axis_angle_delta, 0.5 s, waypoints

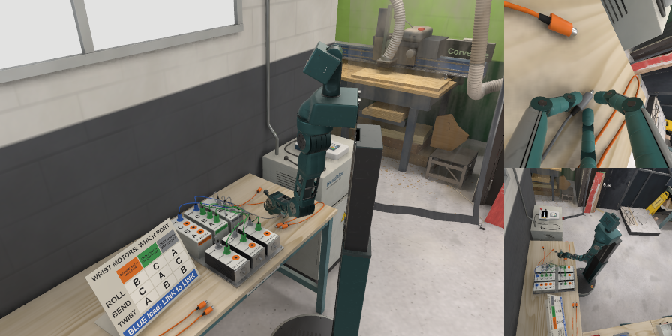R 255 -401 27, -32 -67 -67, -94 12 33, 22, tips 0 -19 152, 17 10 153, -17 10 153. Base. Camera -25 1326 1252, 22 -85 -48, -97 -24 -2

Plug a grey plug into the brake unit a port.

position: 0.0 0.0 -0.8; gripper: 2.3; thumb: 0.0 0.0 0.1; index: 0.0 0.1 0.0; middle: 0.0 0.1 0.0
base: 0.0 0.0 0.0
